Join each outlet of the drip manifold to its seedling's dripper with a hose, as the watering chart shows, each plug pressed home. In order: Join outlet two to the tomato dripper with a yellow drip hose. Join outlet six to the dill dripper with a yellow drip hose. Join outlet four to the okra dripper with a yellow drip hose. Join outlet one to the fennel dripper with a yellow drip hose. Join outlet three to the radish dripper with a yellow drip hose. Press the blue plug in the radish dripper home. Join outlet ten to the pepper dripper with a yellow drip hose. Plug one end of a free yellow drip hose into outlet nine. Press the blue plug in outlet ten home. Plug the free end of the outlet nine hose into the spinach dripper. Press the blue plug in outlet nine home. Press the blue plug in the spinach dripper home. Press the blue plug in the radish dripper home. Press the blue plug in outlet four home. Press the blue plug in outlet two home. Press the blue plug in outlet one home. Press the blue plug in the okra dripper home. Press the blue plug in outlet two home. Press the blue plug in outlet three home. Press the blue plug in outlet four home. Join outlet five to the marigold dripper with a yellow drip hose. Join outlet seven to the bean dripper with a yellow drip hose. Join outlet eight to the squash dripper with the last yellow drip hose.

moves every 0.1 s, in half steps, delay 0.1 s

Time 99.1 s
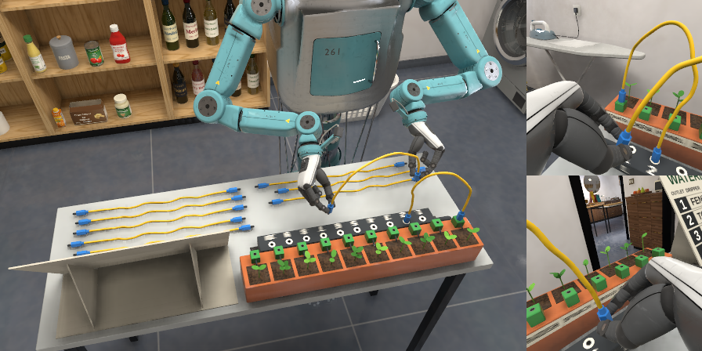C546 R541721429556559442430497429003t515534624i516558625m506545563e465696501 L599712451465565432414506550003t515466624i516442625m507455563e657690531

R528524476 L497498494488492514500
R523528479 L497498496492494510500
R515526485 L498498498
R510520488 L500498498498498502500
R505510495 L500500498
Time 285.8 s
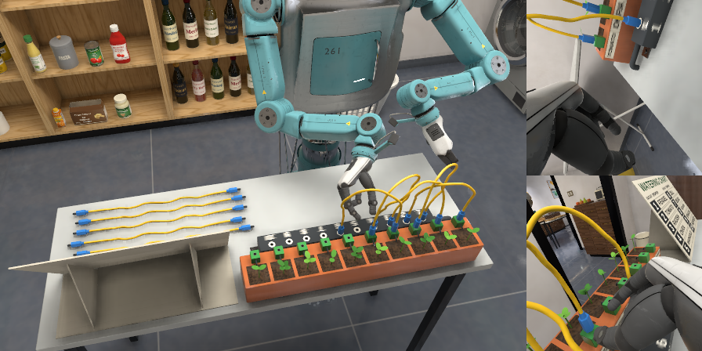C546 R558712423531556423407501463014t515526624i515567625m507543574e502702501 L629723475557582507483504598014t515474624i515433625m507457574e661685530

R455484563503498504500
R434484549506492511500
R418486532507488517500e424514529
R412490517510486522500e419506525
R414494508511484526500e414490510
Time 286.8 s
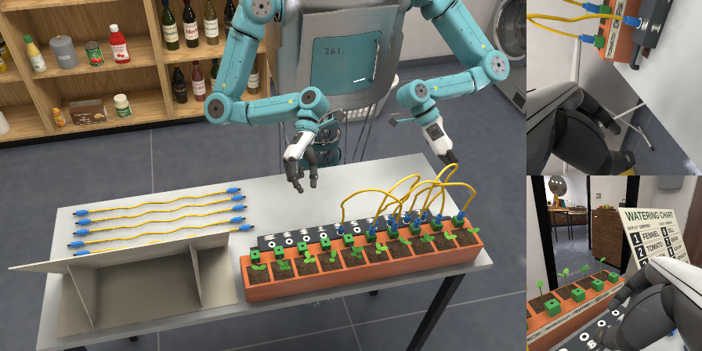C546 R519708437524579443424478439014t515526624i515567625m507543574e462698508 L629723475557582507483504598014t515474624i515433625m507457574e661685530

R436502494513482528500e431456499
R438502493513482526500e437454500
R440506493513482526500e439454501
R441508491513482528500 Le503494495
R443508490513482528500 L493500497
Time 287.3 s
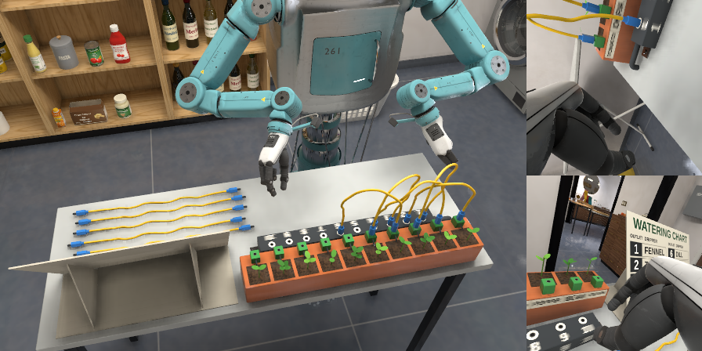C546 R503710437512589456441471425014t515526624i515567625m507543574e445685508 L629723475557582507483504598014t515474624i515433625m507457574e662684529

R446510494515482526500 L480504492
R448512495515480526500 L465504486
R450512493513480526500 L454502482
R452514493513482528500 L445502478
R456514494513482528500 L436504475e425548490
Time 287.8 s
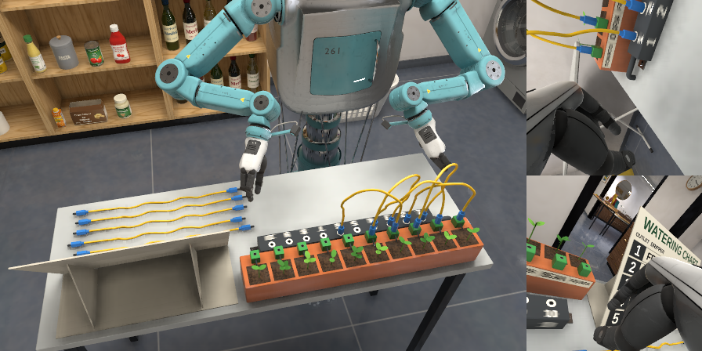C546 R487713435494595470465470411014t515526624i515567625m507543574e435674510 L619724471557582507483504598014t515474624i515433625m507457574e653688523

R458516494513480526500 L432504474e407564505
R460516493513480526500 L432506476e410548499
R462518493513482526500 L432504472500500500500e422524484
R466520492513482528500 L432506472
R468520494513482528500 L432506472
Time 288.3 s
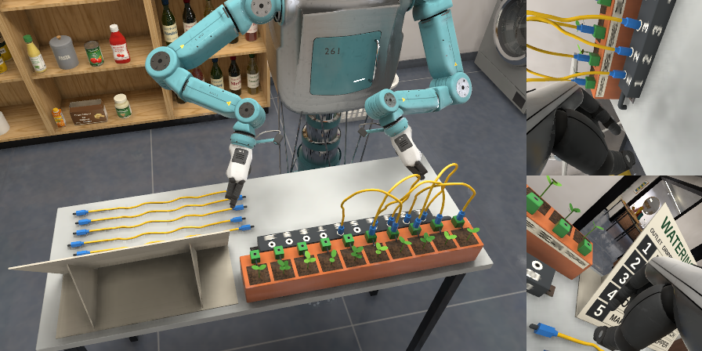C546 R476718434474594479489476404014t515526624i515567625m507543574e431667510 L600725464557582508482503598014t515474624i515433625m507457574e630698521

R470520493513480526500 L430506474
R472522493513482526500 L430506474
R475522495513482524500 L430506473
R477522496512484522500 L432506472e440480471
R479520496510486521500 L434506474e448468463
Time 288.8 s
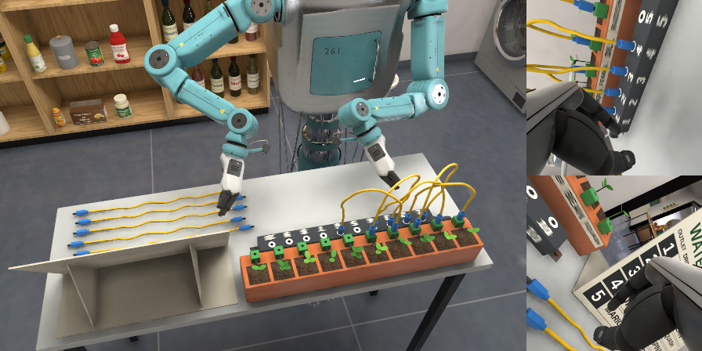C546 R468723433457589484509487401014t515526624i515567625m507543574e431666509 L583727457557582508482503598014t515474624i515433625m507457574e612695514

R485518497508486519500 L441506477e455464464
R487514496507488515500 L450504481e460468471
R489512498507492513500 L458502483e465474478
R492510500506494509500 L467502486e470478483
R496506499503496506500 L480500490e482486489
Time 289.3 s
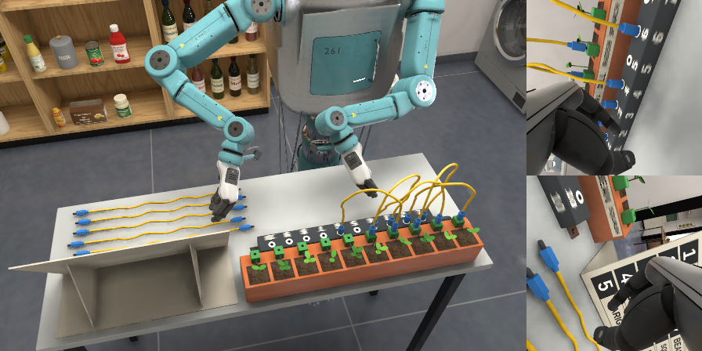C546 R464727432446583486520496402014t515526624i515567625m507543574e432666509 L569728452557582508482503598014t515474624i515433625m507457574e601687507

R498502500501498504500 L491500498
R500500500 L498500500
hold
hold
B500498500
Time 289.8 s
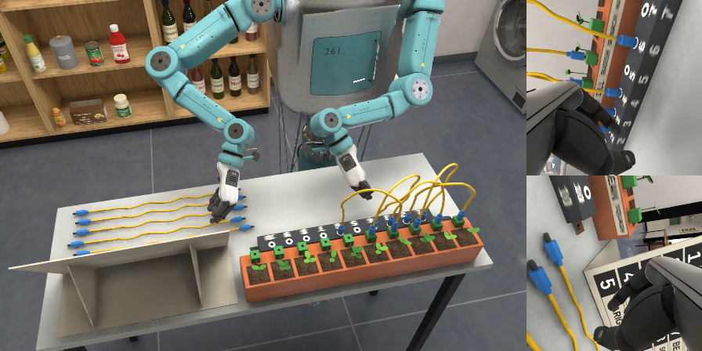C546 R463728432444582486522498402014t515526624i515567625m507543574e432667508 L567728451557582507483503598014t515474624i515433625m507457574e600686506

B500490500
B500479500
B500469500
B501460501
B501452501
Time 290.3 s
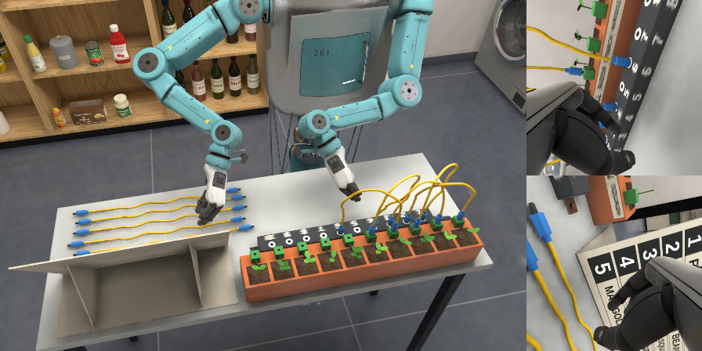C546 R448728429444582485522497402014t515526624i515567625m507543574e419667506 L552728448556582507482503598014t515474624i515433625m507457574e588686504

B500445501
B500440501
B501436501
B501435501
B501436501
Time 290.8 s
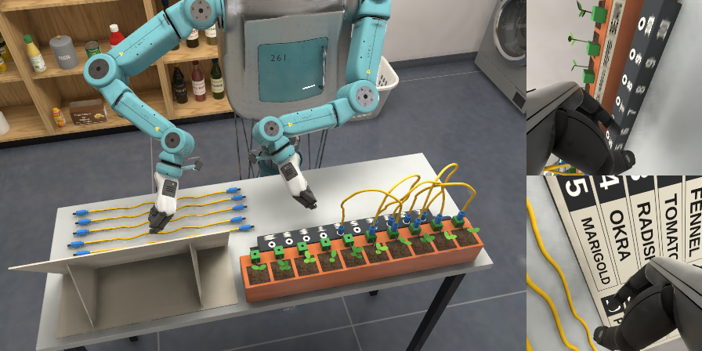C546 R418728422444582485522498402014t515526624i515567625m507543574e386667498 L522728442557582508482503598014t515474624i515433625m507457574e555686497

B500438501
B500441501
B500447500
B501454500
B501462501
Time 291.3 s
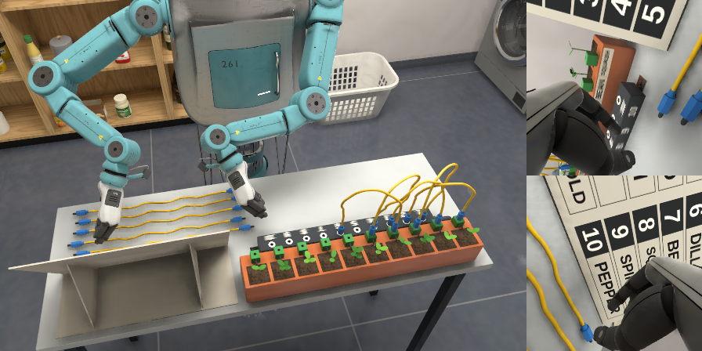C546 R385728415444582485522498403014t515526624i515567625m507543574e356666492 L489728435557582508482503598014t515474624i515433625m507457574e524686491

B500471501
B500481500
B500492500
hold
hold
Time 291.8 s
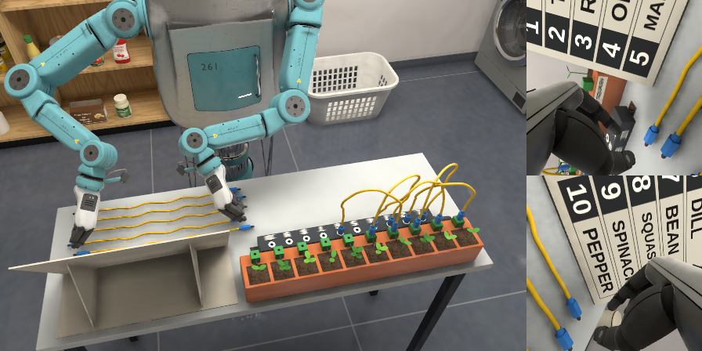C546 R379728413444582485522498403014t515526624i515567625m507543574e347666490 L483728434557582508482503598014t515474624i515433625m507457574e515686489

hold
hold
hold
hold
L504496501496498503500
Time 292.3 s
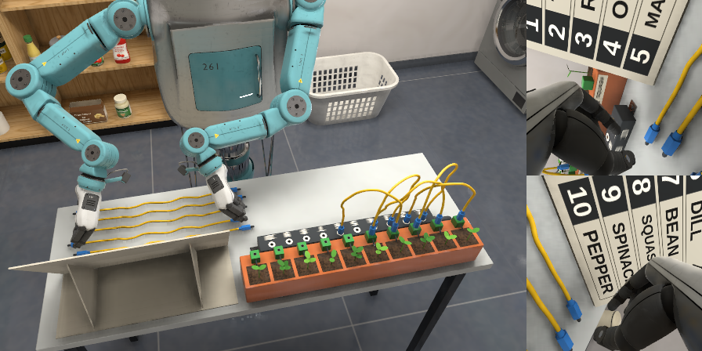C546 R379728413444582485522498403014t515526624i515567625m507543574e347667490 L483728434556582508482503598014t515474624i515433625m507457574e515686489

L511494502493494505500e518498497
L517490503491490506500e527494491
L519488505487488507500e531494490
L523488506485488509500e532500496
L525484505484486511500e532508506
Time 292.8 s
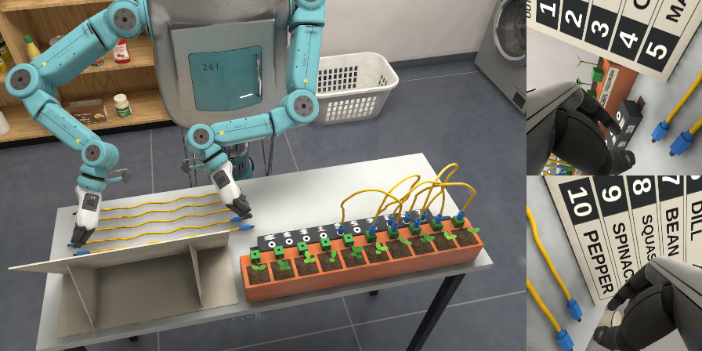C546 R379728413444582485522498403014t515526624i515567625m507543574e347667490 L488725434550587503472513595014t515474624i515433625m507457574e522686487

L530484507482484514500e527528523
L534486508480482514500e518546543
L538484509478480514500e516548550
L543482510476478515500e519540545
L543484510474478515500e522532539
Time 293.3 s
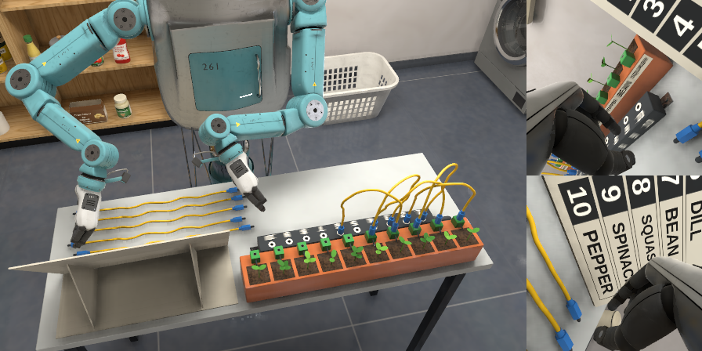C546 R379728413444582485522498403014t515526624i515567625m507543574e347667490 L496721436538592494455524586014t515474624i515433625m507457574e528696497

L542486508474478515500e523524534
L542486508474478515500
L545490510476478515500
L543492510476480515500
L543492510474480515500
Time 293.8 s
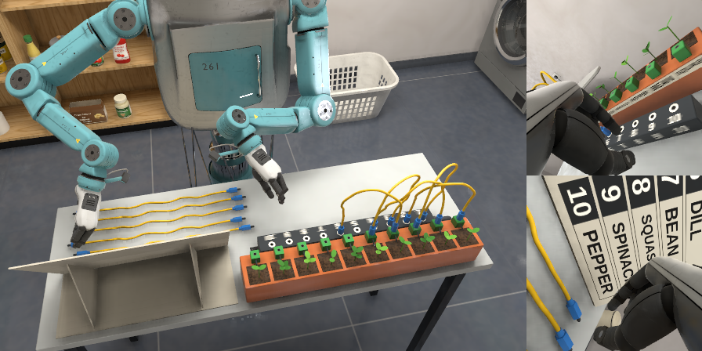C546 R379728413444582485522498403014t515526624i515567625m507543574e347666490 L507718438526594479435533568014t515474624i515433625m507457574e536701506

L543494512476478515500
L543494510476478515500
L540494509476478515500
L540494509474478515500
L542494508474478515500
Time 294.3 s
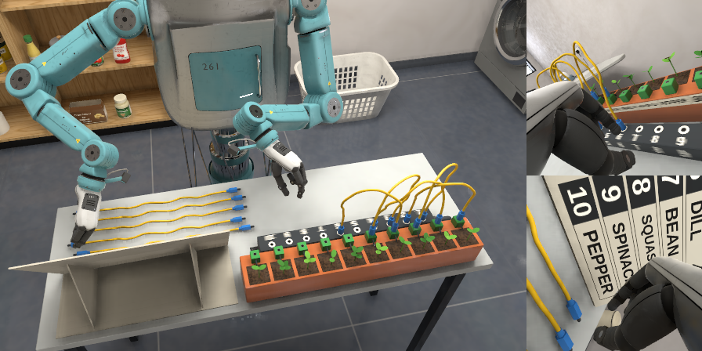C546 R379728413444582485522498403014t515526624i515567625m507543574e347666490 L519716440517590460417535543014t515474624i515433625m507457574e542704514

L542494508475480517500e506516542
L544496506477480517500e497520547
L546498506476478515500e498516543
L545498504474478515500e498512541
L545500504474478515500e494512542
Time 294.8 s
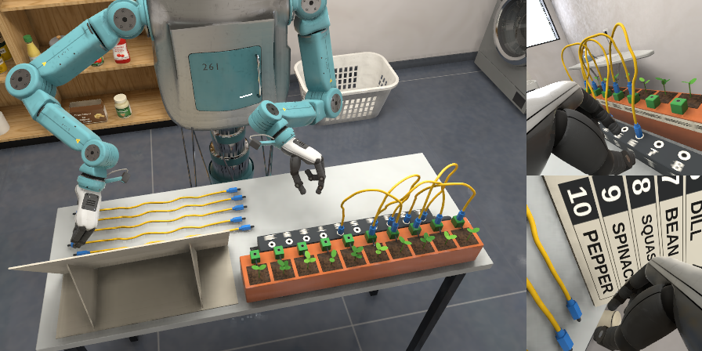C546 R379728413444582485522498403014t515526624i515567625m507543574e347666490 L530715441513582445406529520014t515474624i515433625m507457574e543708525

L546500506476480515500e497510537
L545498504476480515500e503506528
L549498503476478515500e508502523
L549500503476478515500e510500521
L547502501476480515500
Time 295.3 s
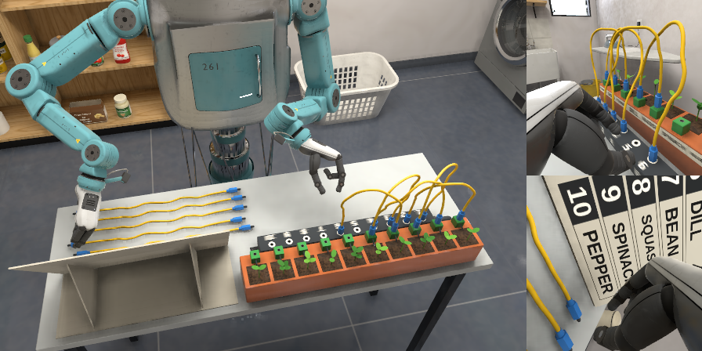C546 R379728413444582485522497403014t515526624i515567625m507543574e347666490 L543714441514570430401516496014t515474624i515433625m507457574e544710533

L546502497480482514500
L543504492482486512500
L540504486483488509500
L537504481487490508500
L530504478491490506500
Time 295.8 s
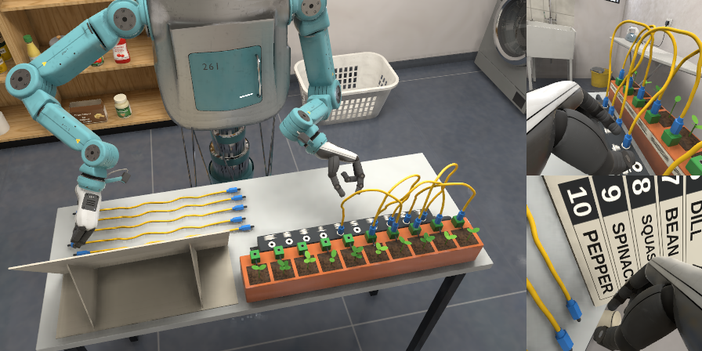C546 R379728413444582485522498403014t515526624i515567625m507543574e347666490 L555714437517560422402503481014t515474624i515433625m507457574e545710535

L523504479493492503500
L517502485494496503500
L511500492
hold
hold
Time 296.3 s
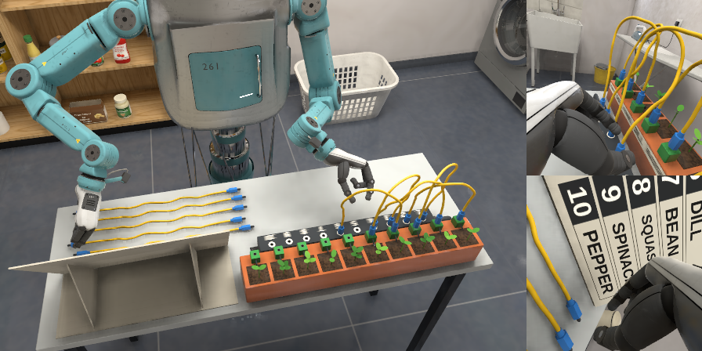C546 R379728413444582485522498403014t515526624i515567625m507543574e347666490 L558715434518558420402500478014t515474624i515433625m507457574e545709533

hold
L500500492t500499500i500501500
L503500481t501493499i501507499m500500499e503496481
L505502471t500498500i500502500m499500500e503494473
L506504466t501492498i501507498m500500499e498494470
L505502462t499503501i499497501m500500501e496494466
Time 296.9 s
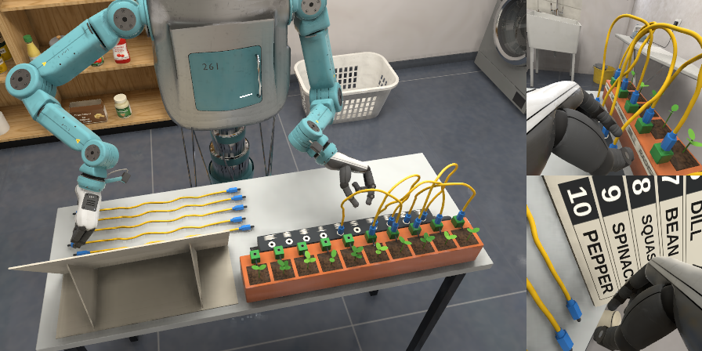C546 R379728413444582485522498403014t515526624i515567625m507543574e347667490 L559715427518558420402500478006t516468623i516438624m506457573e545708528

L507502460e498492466
L506502458t499505501e497490464
L506502458e507484462
L507502462e517482462
L508502466e514484467
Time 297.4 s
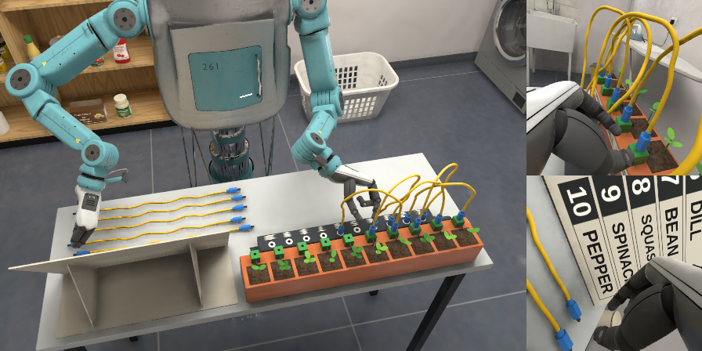C546 R379728413444582485522497403014t515526624i515567625m507543574e347667490 L561716417518558420402500478012t515473624i515434626m506457574e547705518

L507502470
L504500477
L503500483
L502500487
L501502494
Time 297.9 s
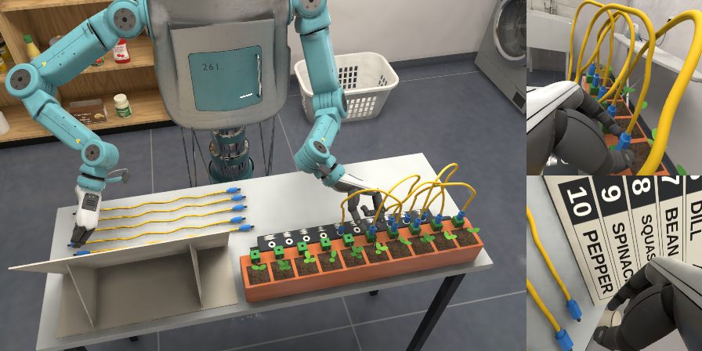C546 R379728413444582485522498403014t515526624i515567625m507543574e347667490 L562716411518558420402500478012t515473624i515434626m506457574e546703513

hold
hold
L502498498t500497500i500504500
Lt500495500i500506500
L500500498t500495500i500507500
Lt500496500i501507500
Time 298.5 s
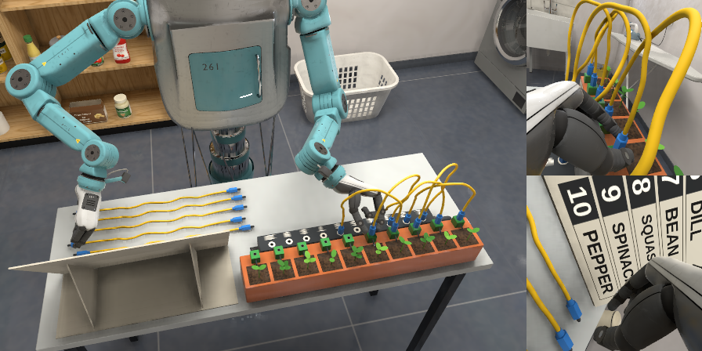C546 R379728413444582485522498403014t515526624i515567625m507543574e347667490 L562716411518558420402500478005t515468624i515439626m506457574e546703513

Lt500496500i500502499
Lt500496500
Lt501492497i502512496
Lt502478492i505527490m500500497
Lt504467483i508538480
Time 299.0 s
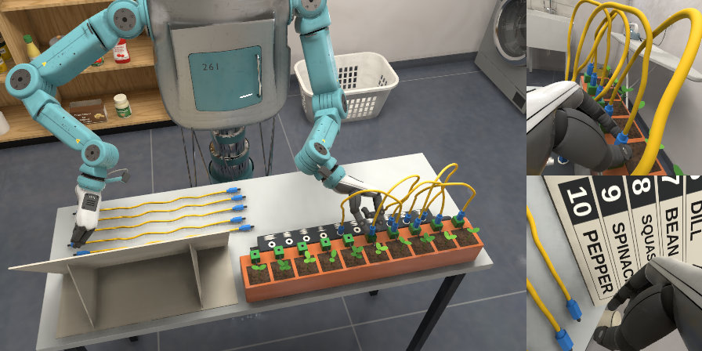C546 R379728413444582485522498403014t515526624i515567625m507543574e347667490 L562716411518558420402500478002t515466624i516441626m506457573e546703512

Lt505464481i509540477m500500497
Lm500500497
Lm500500497
Lm500500497
Lm500500497
L500498500
L498496500m500500497
L498492500
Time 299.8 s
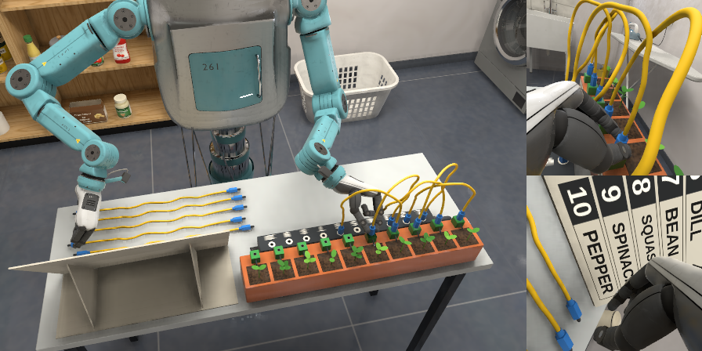C546 R379728413444582485522498403014t515526624i515567625m507543574e347667490 L562716411518558420402500478001t515465624i516442626m507456566e546703512

L498488500m500500497
L498486500498500500500
L500484500
L500484500m500499499
hold
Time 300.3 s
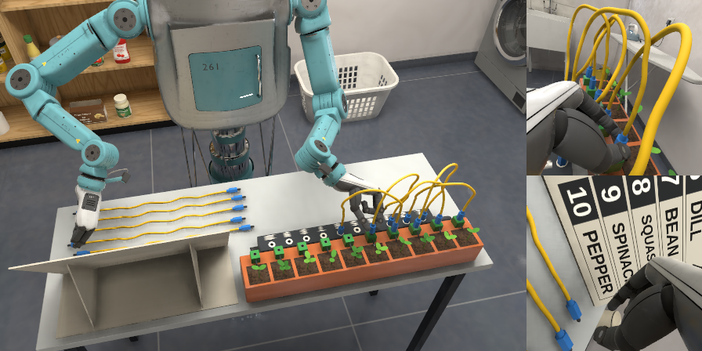C546 R379728413444582485522497403014t515526624i515567625m507543574e347666490 L562713411518557420402500478001t514465624i516442626m507456563e546702512

L502502500
hold
hold
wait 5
L502500502500500502500
L502500502499500506500
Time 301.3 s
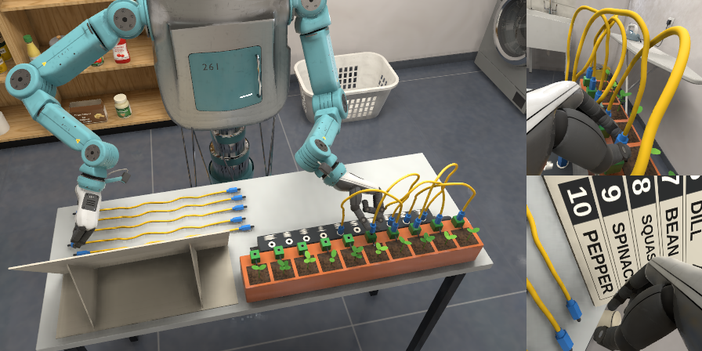C546 R379728413444582485522498403014t515526624i515567625m507543574e347667490 L562713411518557420402500478001t514465624i516442626m507455563e546702512

L502502502499500506500
L502504500
L502506498
L500506500
L500508500
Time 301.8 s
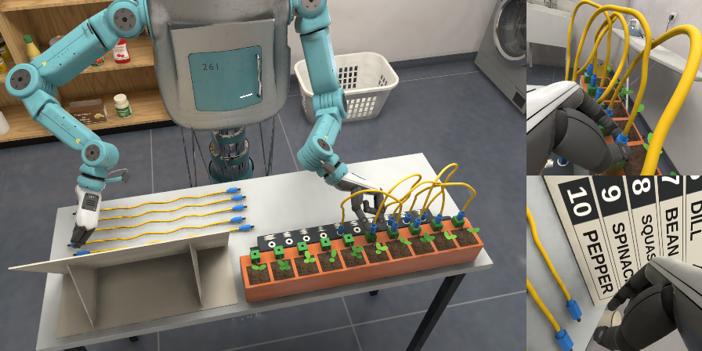C546 R379728413444582485522498403014t515526624i515567625m507543574e347667490 L563714411516558420402497478001t515465624i516442626m507455563e546703512

L500510500
L500510498
hold
hold
hold
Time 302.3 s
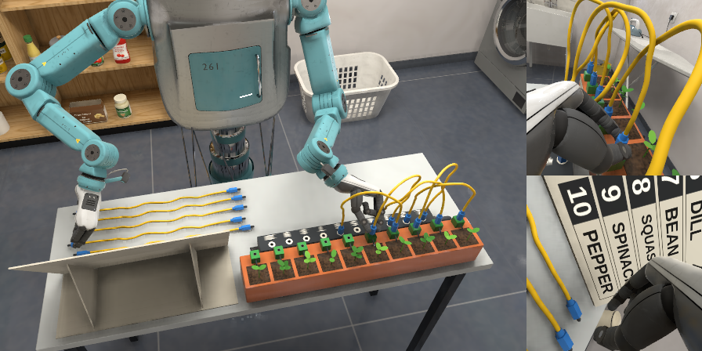C546 R379728413444582485522498403014t515526624i515567625m507543574e347667490 L563715411516557420402497478001t515465624i516442626m507455563e546703513

L500508500
L500512500
L500514500
L498514500
L498516500
L498516500
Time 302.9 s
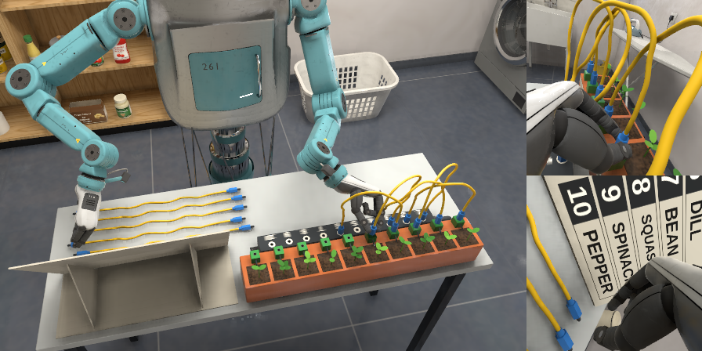C546 R379728413444582485522497403014t515526624i515567625m507543574e347667490 L563716411516557419402497478001t516465624i516442626m507455563e546703513

L500516500
L500516498
L498516498
hold
L498516500
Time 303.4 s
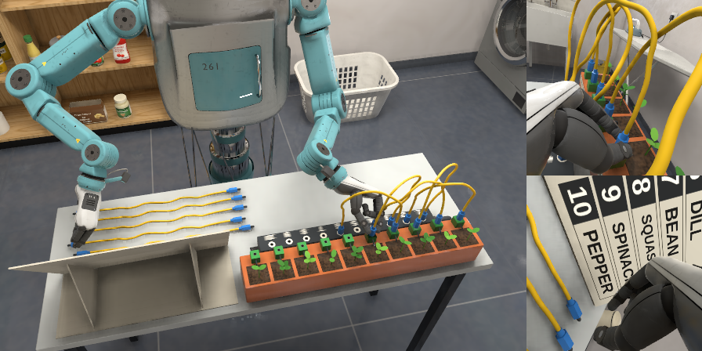C546 R379728414444582485522497403014t515526624i515567625m507543574e347667490 L563717411517557419403497478001t516465624i516442626m507455563e546703513

L500518498502500502500
L500518498
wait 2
L498514498
L498508498
L500504498
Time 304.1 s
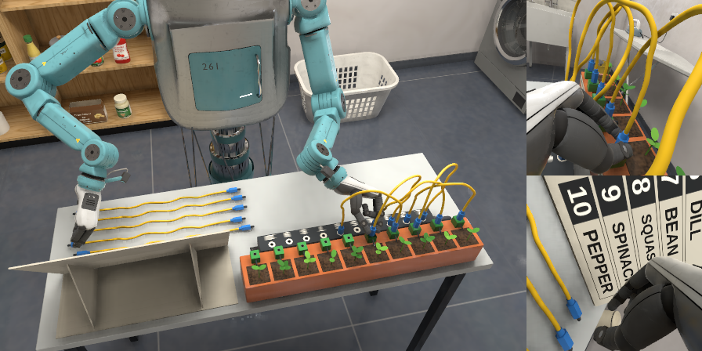C546 R379728413444582485522497403014t515526624i515567625m507543574e347667490 L563717411517557419403497478001t516465624i516442626m507455563e546703513

L500498498
L500494498
L498492498
L498490498
L500492498
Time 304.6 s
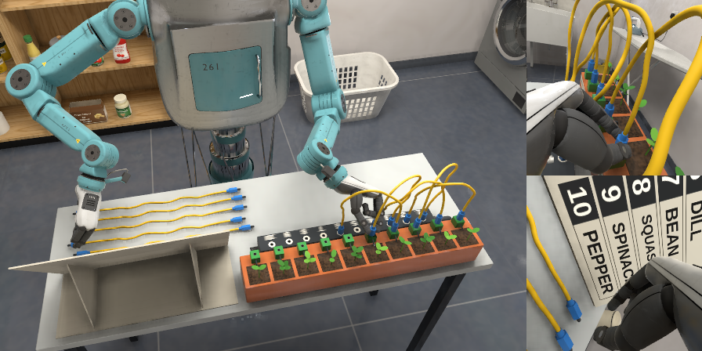C546 R379728413444582485522498403014t515526624i515567625m507543574e347667490 L563717411516558420403497478001t514465624i516442626m507455563e546703513

L500494500
hold
hold
hold
L500500500
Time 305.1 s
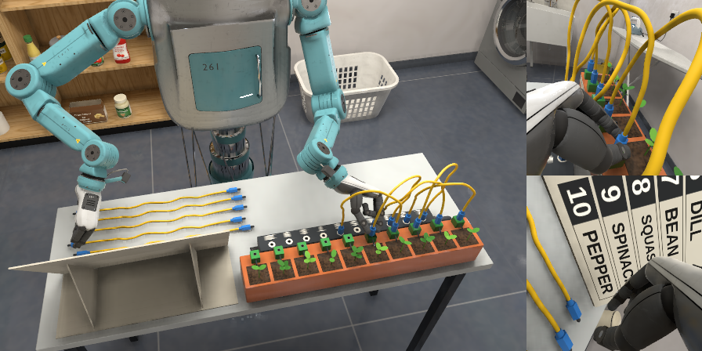C546 R379728413444582485522498403014t515526624i515567625m507543574e347667490 L563717411516558420403497478001t514465624i516442626m507455563e546703513

hold
hold
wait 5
Lt506465483i508537479
Rt501503499i501497499 Lt503483494i504519493
Rt501507499i501493499m500500498 Lt500501500i500500501
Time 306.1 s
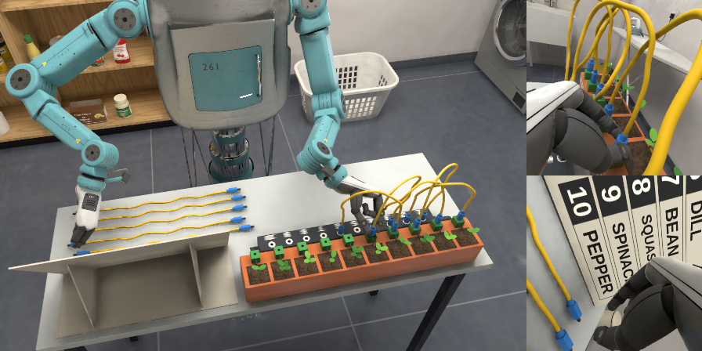C546 R379728413444582485522498403012t515528624i516566625m507543574e347667490 L562717411516558420403497478002t515465624i518441626m507455563e546703513

Rt500503500i500498500m500501500 Li499499500
Rt500505499i500496499m500500499 Lt499501500i497499499
Rt500496501i499503501m500500502 Lt500501500i499499499
Lt500503499i499497499
Lt501507500i499493499m500501504
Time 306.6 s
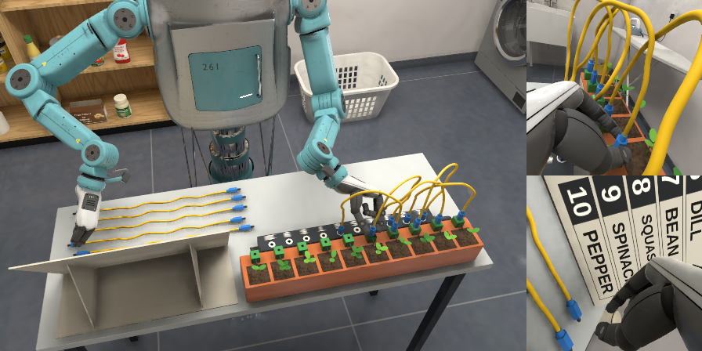C546 R379728413444582485522498403011t515528624i515565626m507543574e347667490 L563716411516558420403497478007t514469624i515438626m507455563e546703513

Li500494499
Lt501503501i500497500m500502505
Lm499500506
Lt501499500
Lm500499504
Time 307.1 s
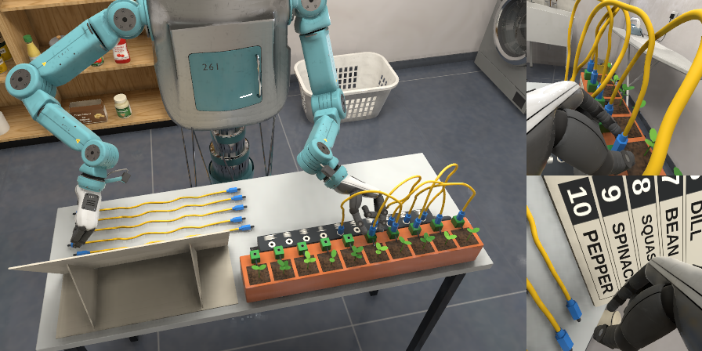C546 R379728413444582485522498403012t515527625i515566626m507543574e347667490 L563716411516558420403497478013t515473624i515433626m506457571e546703513

L498498509
L495494519m500500502
L494492532m500500502
L492492542
L489490551
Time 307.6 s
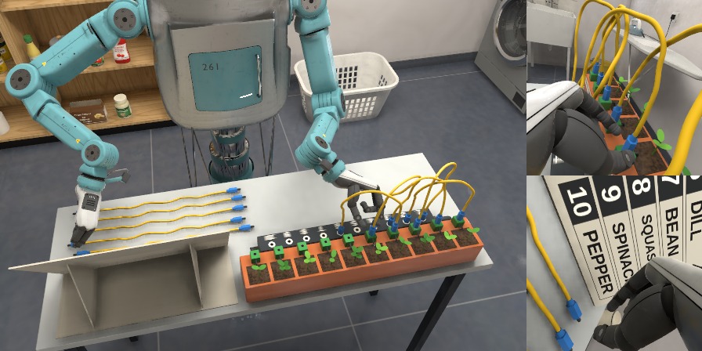C546 R379728413444582485522498403012t515527625i515566626m507543574e347667490 L561715419516558420403497478013t515473624i515434625m507457574e546705518

L489488559
L486488568e512512553
L482490577e513512559
L462492566506504497500
L434496547514512489500
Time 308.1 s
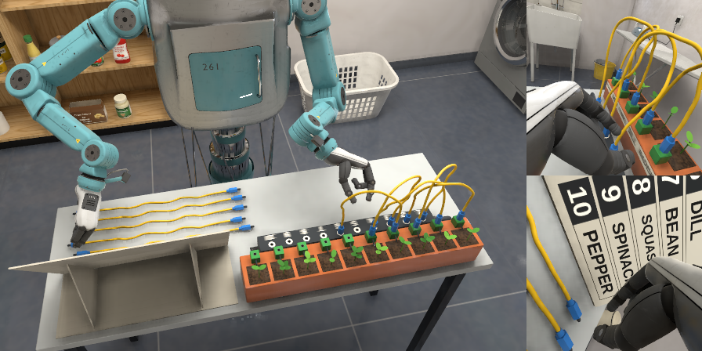C546 R379728413444582485522498403012t515527625i515566626m507543574e347667490 L556712435516559420402498479013t515473624i515434625m507457574e548709532

L417500524522518486500
L414504510523520483500e477502484
L425506502523522483500e481498477
L438506495525522483500e485498474
L446504492525522483500e486496470
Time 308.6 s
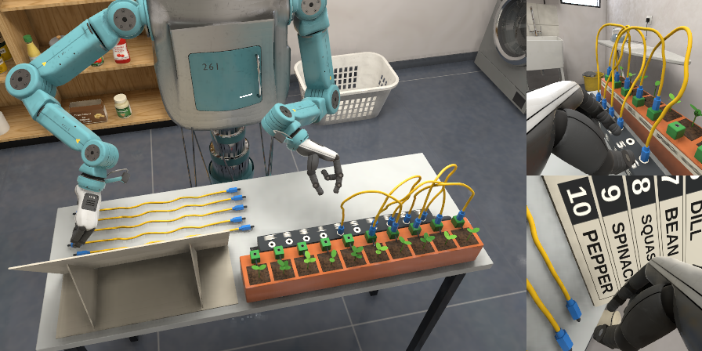C546 R379728413444582485522498403012t515527625i515566626m507543574e347667490 L535713439512572432401515499013t515473624i515434625m507457574e542709528

L450504493525522483500
L454504494525522483500
L458506494524522485500
L462508493524522485500
L462510495525522483500
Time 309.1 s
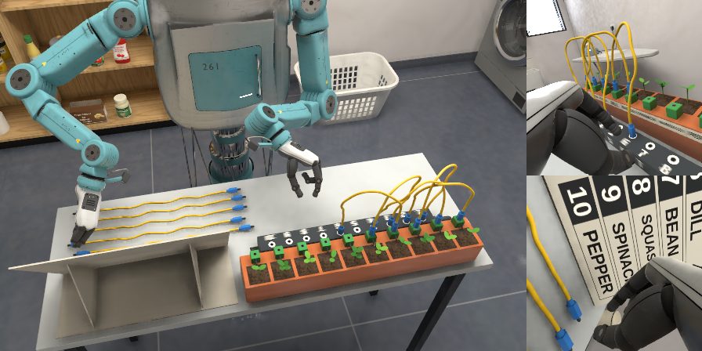C546 R379728413444582485522498403012t515527625i515566626m507543574e347667490 L522716438513585449408529526013t515473624i515434625m507457574e538708521

L464510494525522483500
L468510494523522483500
L468512494523522483500
L468512494523522483500e495490472
L468514494526522485500
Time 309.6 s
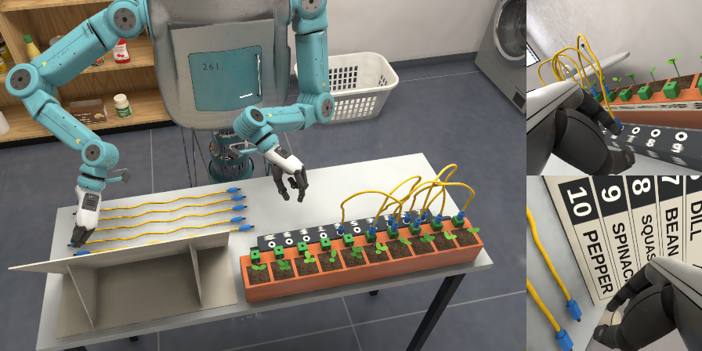C546 R379728413444582485522498403012t515527625i515566626m507543574e347667490 L514719437519592466422535551013t515473624i515434625m507457574e536706515

L470514493526522485500
L470512493523522483500
L468512494523522483500
L468512492525522483500
L468514492526522485500
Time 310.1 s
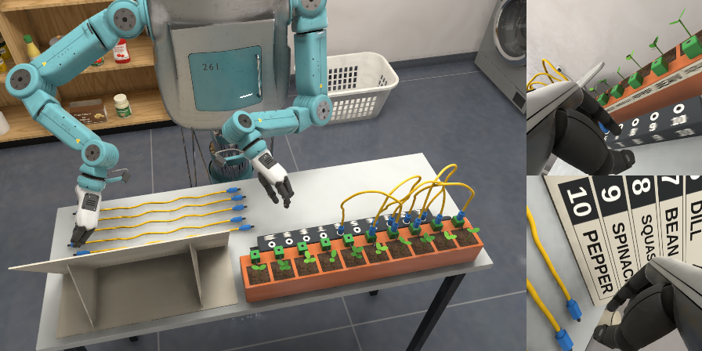C546 R379728413444582485522498403012t515527625i515566626m507543574e347667490 L505723436529594483440532573013t515473624i515434625m507457574e532703509

L468514490524522485500
L464516491523522483500
L462516491523522483500e480480467
L458516492523522483500e482472461
R500504500 L457516490524520485500e478470459
